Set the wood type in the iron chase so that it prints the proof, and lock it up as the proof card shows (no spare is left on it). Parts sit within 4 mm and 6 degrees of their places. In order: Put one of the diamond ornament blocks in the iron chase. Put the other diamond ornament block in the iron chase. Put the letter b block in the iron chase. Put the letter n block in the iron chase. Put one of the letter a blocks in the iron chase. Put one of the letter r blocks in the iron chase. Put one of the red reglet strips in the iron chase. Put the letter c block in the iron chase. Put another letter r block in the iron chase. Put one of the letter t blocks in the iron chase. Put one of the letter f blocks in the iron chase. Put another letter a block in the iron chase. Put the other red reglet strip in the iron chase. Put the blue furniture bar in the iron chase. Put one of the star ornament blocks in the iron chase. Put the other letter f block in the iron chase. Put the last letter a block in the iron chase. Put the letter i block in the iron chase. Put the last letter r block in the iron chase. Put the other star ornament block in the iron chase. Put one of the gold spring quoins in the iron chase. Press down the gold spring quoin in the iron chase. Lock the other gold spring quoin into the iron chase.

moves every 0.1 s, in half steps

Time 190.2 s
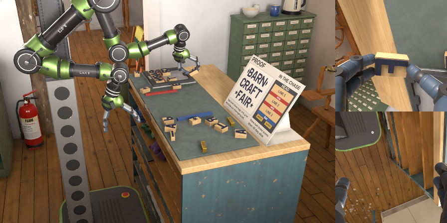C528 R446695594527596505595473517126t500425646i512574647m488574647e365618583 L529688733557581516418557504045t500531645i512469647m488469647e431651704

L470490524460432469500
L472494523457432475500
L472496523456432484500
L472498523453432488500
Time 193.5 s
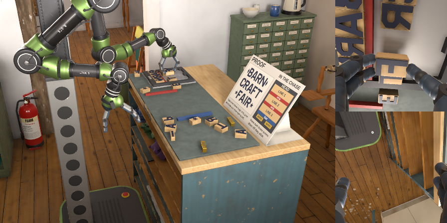C528 R446695594527596505595473517126t500425646i512574647m488574647e365617583 L497700762500600501595500532045t500531645i512469647m488469647e413654703

hold
hold
L503502498498500501500
L506506498497498499500
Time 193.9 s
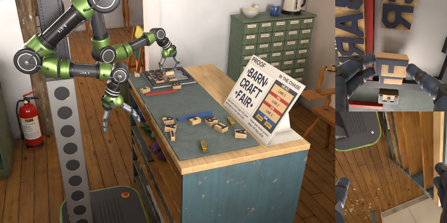C528 R446695594527596505595473517126t500425646i512574647m488574647e365617583 L497700762499600501595500532045t500531645i512469647m488469647e413654703

L506508498
L503510498498498501500
L502514499
L499522498
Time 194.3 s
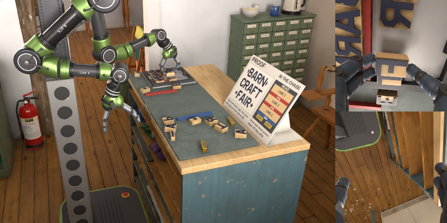C528 R446695594527596505595473517126t500425646i512574647m488574647e365617583 L498702762499600500594501533045t500531645i512469647m488469647e414654703

L497528499
L499530498
L501524497
L503518493
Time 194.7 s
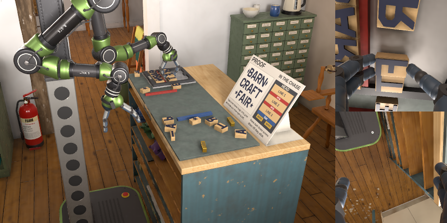C528 R446695594527596505595473517126t500425646i512574647m488574647e365617583 L498707762498600500594502533045t500531645i512469647m488469647e414654703

L503510493
hold
hold
L499500498
hold
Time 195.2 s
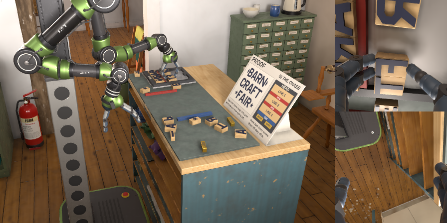C528 R446695594527596505595473517126t500425646i512574647m488574647e365617583 L498708761499600500594501533045t500531645i512469647m488469647e414654703

hold
Lt500494499i500505499m500505499
Lt500499500i500501500m500501500
Lt500502500i500498500m500498500
Lt500503500i500497500m500497500
Lt500503500i500496500m500496500
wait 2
Lt500501500
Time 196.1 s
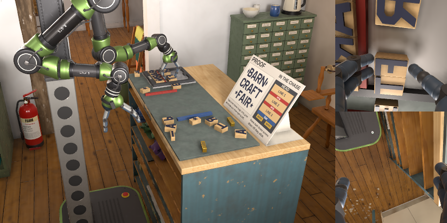C528 R446695594527596505595473517126t500425646i512574647m488574647e365617583 L498708761499600500594501533053t500536645i512466647m488465647e414654703

L499494498i500498500m500498500
L499486498i500497500
L499472498
L500458500i500499500
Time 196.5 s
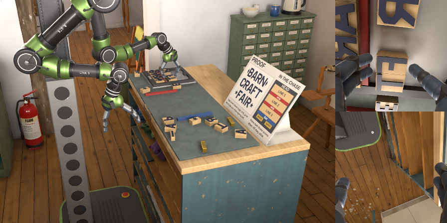C528 R446695594527596505595473517126t500425646i512574647m488574647e365617583 L498707761498600500594502533055t500536645i512464647m488464647e414654703

L501454497500504500500i500501500
L500462493500510500500t500501500i500501500m500501500
L499474484501522497500
L499480472502538496500
